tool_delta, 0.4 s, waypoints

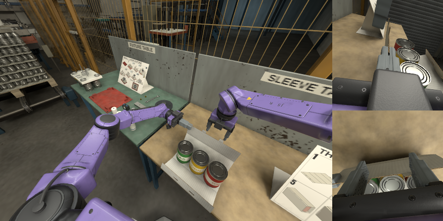R 247 444 348, 6 100 7, 76 0 -65, 75. L 129 475 412, 76 0 -65, -65 -4 -76, 1. Base. Camera 1481, 0 66 75, 100 0 0

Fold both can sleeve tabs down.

R461491498501490500500 L500502499500500505499 B500500500
